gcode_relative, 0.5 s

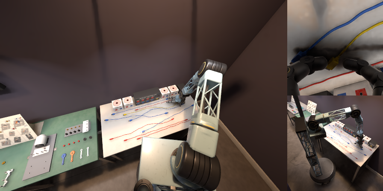R 763 -152 910, 24 -1 -97, 13 99 3, 29, tips 0 -27 158, 30 125 157, 0 25 160, -30 125 157. Base. Head 6 53. Camera 15 210 1992, 60 6 -80, 10 -100 0

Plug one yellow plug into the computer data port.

G91 G1 X0.2 Y-1.0 Z-1.3 A0.0 B0.0 C0.0 S20.3
M100 (thumb) 0.0 5.9 -0.1
M100 (middle) 0.0 -3.8 0.2
